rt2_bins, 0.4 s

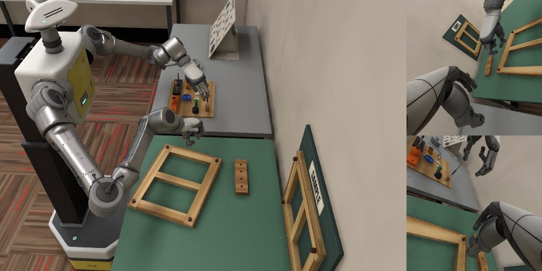R 591 -123 150, 28 -7 -96, 63 77 13, 8, tips 17 33 122, 18 69 123, 7 47 80, -11 43 71. L 596 113 219, 30 7 -95, -62 78 -14, 63, tips 12 -11 134, 26 -91 136, 7 -90 135, -11 -43 71. Base. Camera 656 -1122 1137, -3 72 -69, 100 4 1

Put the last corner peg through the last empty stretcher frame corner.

0 130 126 130 127 127 128 234 128 128 128 128 128 128 128 128 128 128 128 128 128 128 128 128 128 128 99 128 128 128 128 128 128 128 128 128 128 128 128 128 128 128
